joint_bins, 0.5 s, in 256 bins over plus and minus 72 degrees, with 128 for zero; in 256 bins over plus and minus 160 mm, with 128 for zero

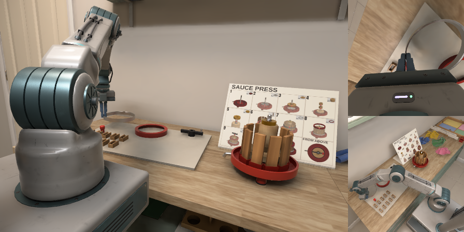R joints -26 57 19 66 -18 60 2, 589 384 81, 0 0 -100, 70 -71 0, 3. Torso joints 581. Base. Camera -193 -337 344, 89 38 -24, 41 -91 4

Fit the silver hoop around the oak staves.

133 117 128 135 132 132 131 0 128 128 128 128
